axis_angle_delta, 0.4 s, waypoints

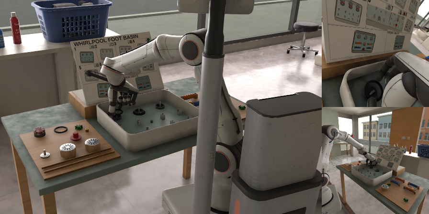R 651 218 43, 8 11 -99, 77 -64 -1, 29, tips 23 32 158, 24 101 157, 9 63 91, -15 60 82, -31 58 74. Base. Camera -795 582 754, 84 -34 -42, -36 -93 2

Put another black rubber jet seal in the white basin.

position: -0.1 0.1 -0.8; rotation: -0.59 -0.76 -0.29 0.5; gripper: 1.4; thumb: 0.0 0.3 -0.1; index: 0.0 -0.3 -0.1; middle: 0.0 0.0 0.1; ring: 0.0 0.0 0.0; little: 0.1 0.0 0.0
base: 0.0 0.0 0.0
